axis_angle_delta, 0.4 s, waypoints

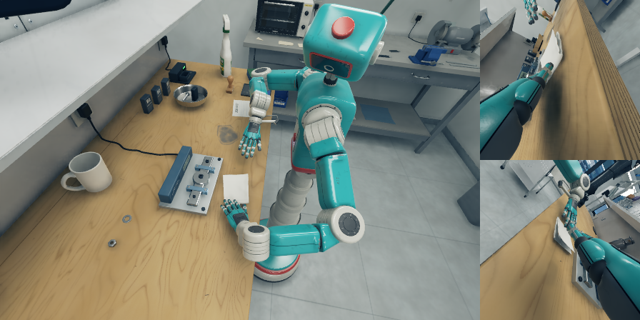R 217 71 1019, 2 20 -98, 9 98 20, 19, tips 37 69 49, 18 96 63, 3 99 70, -11 95 64, -27 81 56. L 224 323 962, 21 -16 -96, -43 87 -24, 16, tips 37 -69 49, 19 -92 67, 3 -97 71, -12 -97 63, -26 -81 56. Camera 201 623 1550, 7 -68 -73, -98 -17 6

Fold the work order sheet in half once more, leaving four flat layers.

right position: -0.8 -2.7 3.3; rotation: -0.88 -0.26 -0.40 0.1; gripper: 2.0; thumb: 0.0 0.0 0.1; index: 0.0 0.0 0.0; middle: 0.0 0.2 -0.3; ring: -0.1 0.0 0.0; little: 0.0 0.0 0.0
left position: -1.1 -2.8 1.4; rotation: -0.07 0.01 1.00 10.9; gripper: 1.7; thumb: -0.1 0.0 0.0; index: -0.1 -0.1 -0.1; middle: 0.0 -0.2 -0.2; ring: 0.0 -0.1 -0.1; little: 0.0 0.0 0.0
